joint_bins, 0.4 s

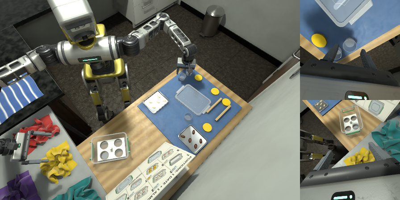R joints 102 54 -102 75 -39 77 -76, 511 -226 199, -1 71 -71, 100 2 0, 110. L joints 98 138 -97 120 -96 92 -34, 111 543 74, 0 0 -100, -28 -96 0, 68. Torso joints 393. Base. Camera 725 230 960, -45 6 -89, 15 99 -1

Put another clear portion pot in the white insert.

128 128 128 128 128 128 128 255 128 128 119 126 124 120 127 138 128 128 128 128
